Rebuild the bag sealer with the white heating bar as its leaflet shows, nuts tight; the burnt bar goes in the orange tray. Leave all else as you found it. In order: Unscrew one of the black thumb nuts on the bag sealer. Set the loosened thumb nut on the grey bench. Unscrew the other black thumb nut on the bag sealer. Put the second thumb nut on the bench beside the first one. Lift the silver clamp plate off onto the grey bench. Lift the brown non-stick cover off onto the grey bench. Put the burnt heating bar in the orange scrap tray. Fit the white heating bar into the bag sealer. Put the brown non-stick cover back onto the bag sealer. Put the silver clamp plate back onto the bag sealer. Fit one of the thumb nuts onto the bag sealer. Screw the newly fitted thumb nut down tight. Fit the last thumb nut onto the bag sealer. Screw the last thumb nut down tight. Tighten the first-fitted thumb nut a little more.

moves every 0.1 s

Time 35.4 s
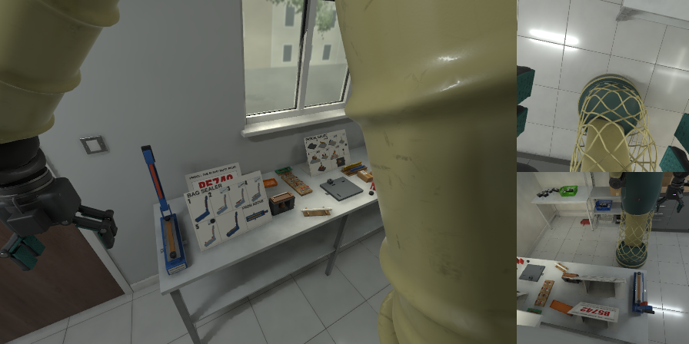C533 R407585310500600500593501536112e507463289 E479533

hold
hold
hold
hold
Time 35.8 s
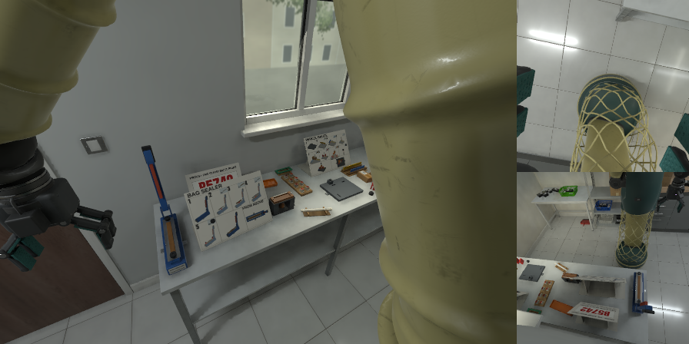C533 R407585310500600500593500536112e506463289 E479533

B503500500
B512500501
B524500502
B535500503
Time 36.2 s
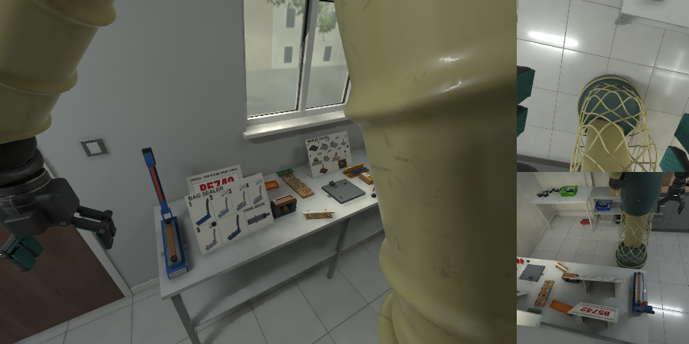C533 R407585310500600501593500536112e507463288 E479533

B544500504
B552500505
B558500505
B562500505
